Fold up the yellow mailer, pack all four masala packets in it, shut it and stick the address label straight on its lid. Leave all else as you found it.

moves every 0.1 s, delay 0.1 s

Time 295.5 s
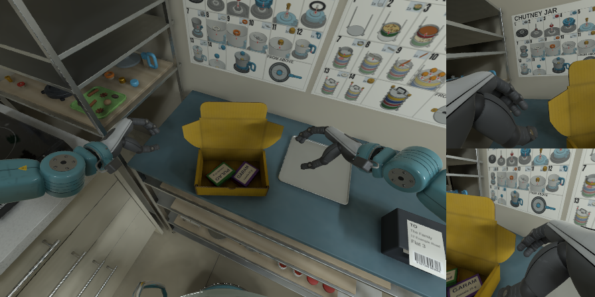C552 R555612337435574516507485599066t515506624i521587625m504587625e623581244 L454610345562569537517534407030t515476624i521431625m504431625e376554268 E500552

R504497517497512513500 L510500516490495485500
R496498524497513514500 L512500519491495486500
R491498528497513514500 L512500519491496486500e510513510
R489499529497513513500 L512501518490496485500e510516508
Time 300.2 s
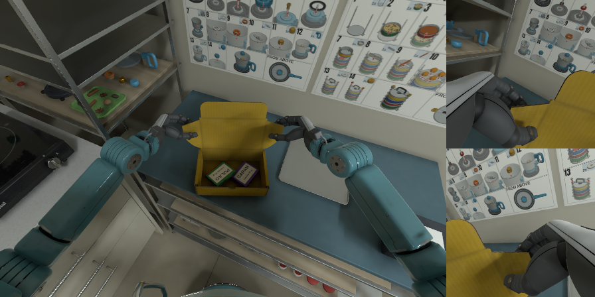C552 R540617360421551534539500592029t515525625i521569625m504569626e594603253 L477618361581550531536500407030t515476624i521431625m504431625e413603259 E500552

hold
hold
Rt500506500i500496500m500494500 Lt500494500i500503500m500504500
hold
Rm500494500 Li500503500m500504500
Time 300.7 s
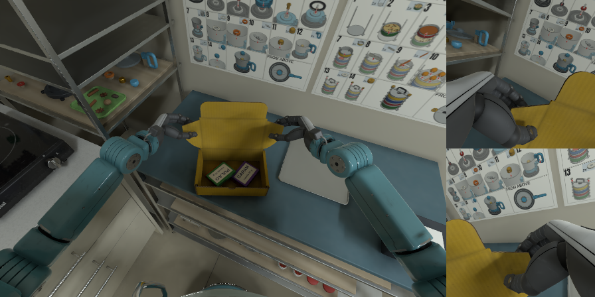C552 R540617360421551534539500592025t515527625i521568625m504566626e594603253 L476617361581550531536500407026t515473624i521433625m504433625e413603259 E500552

Rt500505500i500496501m500494500 Lt500495500i500503500m500504500
Rt500504500i500496500m500494500 Lt500496500i500503500m500504500
Rt500504500i500495500m500494500 Lt500496500i500503500m500504500
Rt500505500i500493500m500494500 Lt500496500i500504500m500505500
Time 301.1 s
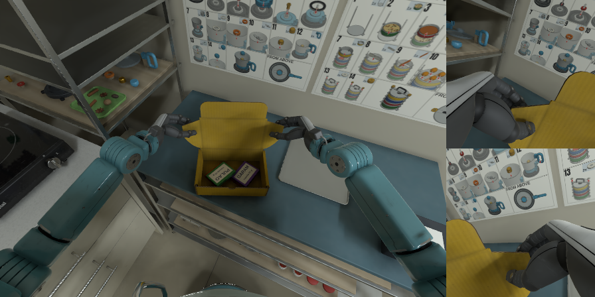C552 R540617360421551534539500592013t515533625i521563626m504559626e594603253 L476617361581550531536500407016t515467624i521436625m504438625e413603259 E500552

Rt500505500i500495500m500494499 Lt500496500m500504500
Rt500505500i500494500m500499499 Lt500496500i500504500m500505500
Rt500505500i500494500 Lt500495500i500504500m500505500
Rt500500499i500494500 Lt500495500i500504500m500505500
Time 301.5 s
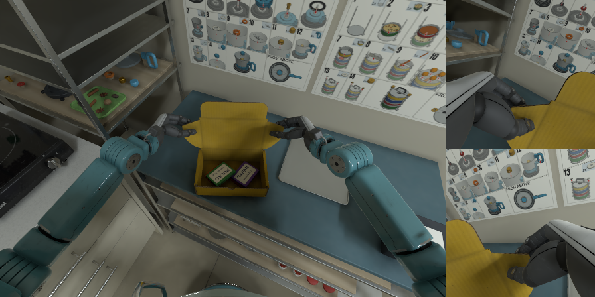C552 R540617360421551534539500592004t515537625i521556626m504556626e594603253 L476617361581550531536500407007t515463625i521440625m504443625e413603259 E500552

Rt500505498i500496498m501496499 Lt500495500i500504500m500505500
Rt501515494i499491495m501492497 Lt500500499i500504501m500500499
Rt503526489i499486493m501490496 Li500504500m500499499
Rt504528487i499485492m500491495 Li500505500
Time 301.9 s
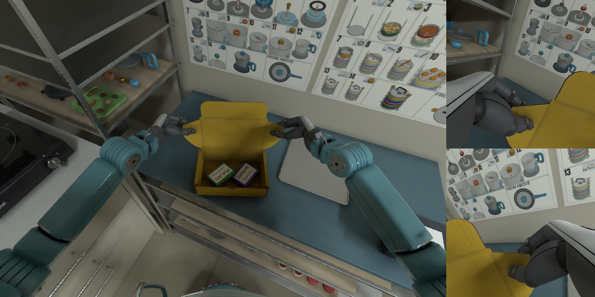C552 R540617360421551534539500592000t515539624i521553625m504554625e594603253 L476617361581550531536500407003t515462625i521445626m504445626e413603259 E500552

Rm500491495 Lt501486496i499506497m500506498
Rt503526488m500490495 Lt502476491i499511494m501509497e493495504
Ri493486493 Lt503469486i498516491m501511495e482487509
Lt503471487m501511495e476481514
